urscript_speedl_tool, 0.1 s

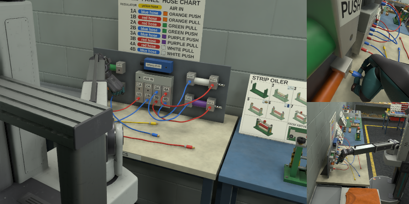R -183 638 1654, -10 89 45, 89 28 -35, 0, tips 18 36 104, 19 58 102, 7 32 69, -8 28 63, -17 31 56. Base. Camera 719, 2 38 93, 100 -4 0

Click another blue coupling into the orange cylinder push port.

speedl(in_tool([-0.013, -0.001, -0.004, 0.00, 0.00, 0.00]), a=5)
rq_move(255)
set_thumb([0.001, -0.009, 0.011])
set_index([0.000, 0.004, 0.009])
set_middle([0.000, 0.000, 0.000])
set_ring([0.000, 0.000, 0.000])
set_little([0.000, 0.000, 0.000])
set_base([0.000, 0.000, 0.00])
